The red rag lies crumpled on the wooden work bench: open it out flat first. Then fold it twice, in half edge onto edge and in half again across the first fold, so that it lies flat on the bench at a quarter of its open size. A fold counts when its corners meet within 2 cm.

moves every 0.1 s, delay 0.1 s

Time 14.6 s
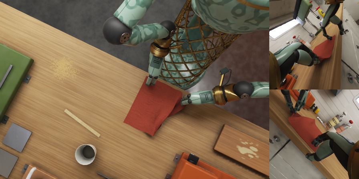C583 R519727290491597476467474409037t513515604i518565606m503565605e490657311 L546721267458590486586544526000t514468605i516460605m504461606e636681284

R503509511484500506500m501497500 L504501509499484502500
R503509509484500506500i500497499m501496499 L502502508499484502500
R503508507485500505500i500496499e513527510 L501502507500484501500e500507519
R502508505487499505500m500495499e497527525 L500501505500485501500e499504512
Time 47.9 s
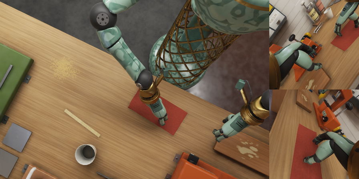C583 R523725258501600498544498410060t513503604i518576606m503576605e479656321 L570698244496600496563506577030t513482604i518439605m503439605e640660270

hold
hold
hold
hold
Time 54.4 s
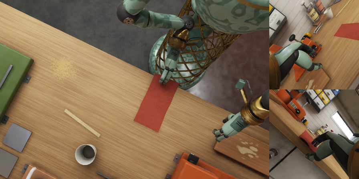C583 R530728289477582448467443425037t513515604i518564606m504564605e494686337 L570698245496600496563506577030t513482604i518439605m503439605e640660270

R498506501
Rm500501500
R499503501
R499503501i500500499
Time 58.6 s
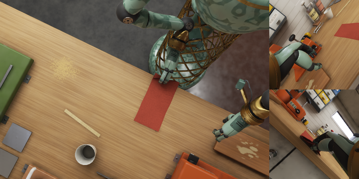C583 R529727288477582448467443425001t513545603i518558605m503559605e493686337 L570698245496600496563506577030t513482604i518439605m503439605e640660270

R498499501t502510496m500495499
hold
Ri500491497
hold
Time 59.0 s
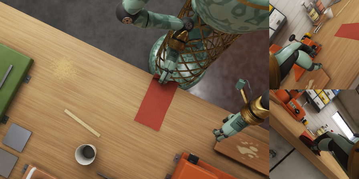C583 R529726288477582448467443425000t513545603i518557605m503559606e493685337 L570698245496600496563506577030t513482604i518439605m503439605e640660270

hold
R497491497504500498500
R495482493508500496500
R494479490511500495500
R493480488513500495500
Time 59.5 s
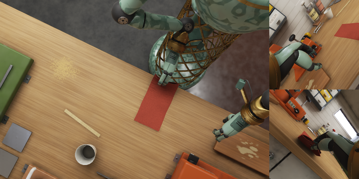C583 R528720284481589458464454419000t513545603i518557605m503559606e489681334 L570698245496600496563506577030t513482604i518439605m503439605e640660270

R491480485514500494500
R489481482515500493500e495483480
R488484481515500493500e497484480
R489488480514500493500
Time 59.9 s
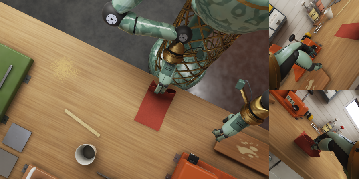C583 R524711276490597480460477411000t513545603i518557605m503559606e483673330 L570698245496600496563506577030t513482604i518439605m503439605e640660270

R489491481512500494500
R490493484511500495500
R493496491507500496500
hold
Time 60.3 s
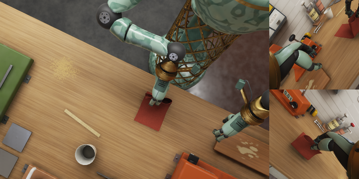C583 R521708269498600495460495409000t513545603i518557605m503559606e481667326 L570698244496600496563506577030t513482604i518439605m503439605e640660270

R499501503
hold
hold
R494503494504500499500
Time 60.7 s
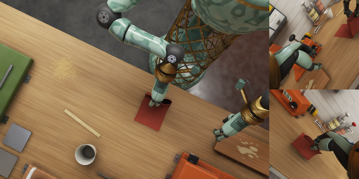C583 R521708269498600495459495409000t513545603i518557605m503559606e481666326 L570698245496600496563506577030t513482604i518439605m503439605e640660270

R490504485508500497500
R488505481509501495500
R489507481510501495500e516497477
R490509482509500495500e518499477
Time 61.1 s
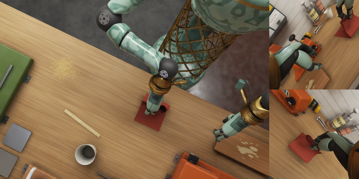C583 R517710261504599510459511409000t513545603i518557605m503559606e482664322 L570698244496600496563506577030t513482604i518439605m503439605e640660270

R491512485508500495500e519499477
R491514487506500497500
R492515490504500498500
R494515493502500499500
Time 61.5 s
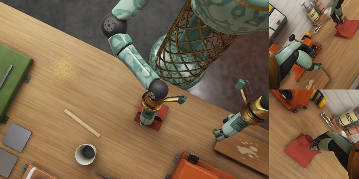C583 R514716254509597521460523411000t513545603i518557605m503559606e486664317 L570698245496600496563506577030t513482604i518439605m503439605e640660270

R495515495
R496514497
R498512500498500501500
R499507502497500501500
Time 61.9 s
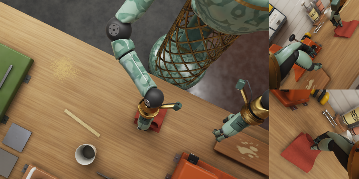C583 R512722251509597521460522411000t513545603i518557605m503559606e489665316 L570698245496600496563506577030t513482604i518439605m503439605e640660270

hold
R499501504
hold
Ri500491498 Lt500504500i500496500m500496500
R500500501t500497501i500498500m501501499 Lt500513500i500488500m500488500
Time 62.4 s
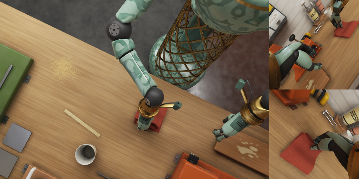C583 R512722251508598519460521411000t513545603i518557605m503559606e488666316 L570698245496600496563506577031t513482604i518439605m503439605e640660270

R500500499t500473504i500511501m500511500 Lt500517500i500483500m500484500
R501501498t500459502i500519500m500518500 Li500487500m500487500
R500501499500500500500i500519500
R499500501i500512499m500510499
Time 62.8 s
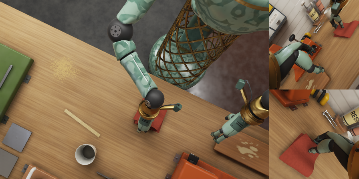C583 R513722249508598519460521411039t513519607i518570606m503571606e490666315 L570698245496600496563506577062t513498605i518423605m503423605e640660270

R499499502t500487498
R498499502
R498499501m500501500
R498499501
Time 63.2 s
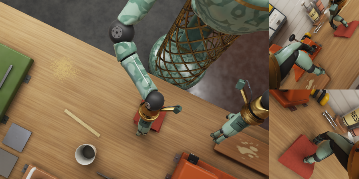C583 R512722248508598519460521411064t513501605i518578605m503578605e490665314 L570698245496600496563506577065t513500604i518422605m503422605e640660270

R498496501
R498487501
R497478503
R493474511498499500500e500492495
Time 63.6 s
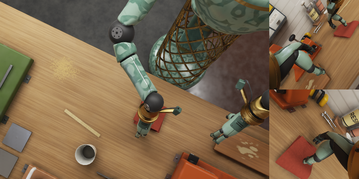C583 R512718247508598519460521411065t513500605i518578605m503578605e489663314 L570698244496600496563506577065t513500604i518422605m503422605e640660270

R487474521496498501500e491494505
R481477532494498502500e482494517
R476479540493497503500e478493525
R474481544493496503500e479493531
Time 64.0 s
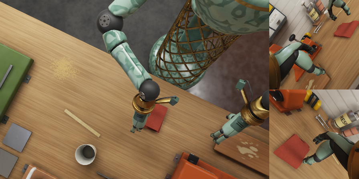C583 R505707256505599512462513408065t513500605i518578605m503578605e477660327 L570698245496600496563506577065t513500604i518422605m503422605e640660270

R474482544493496503500
R474482544493497503500
R475483542493497503500
R478486535494497502500
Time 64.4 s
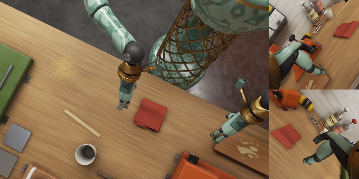C583 R494698274500600501467501406065t513500605i518578605m503578605e468652350 L570698245496600496563506577065t513500604i518422605m503422605e640659270

R483491526496498501500
R490496515
hold
R498502502500500500500
